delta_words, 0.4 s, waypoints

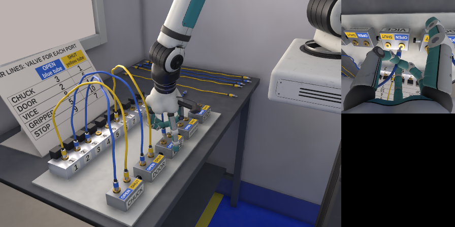R -27 475 800, -7 97 25, -99 -4 -12, 0, tips 0 -9 133, 89 -29 145, 5 3 130, -5 8 132, -89 -29 145. Base. Camera 1442, 0 47 88, 100 1 0

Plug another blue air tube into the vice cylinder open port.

R left 1 down 10 away 1 tipaway 1 ccw 1 tipleft 4 close 1t500516484i500500500m492493491r509486487l500500500 B500500500
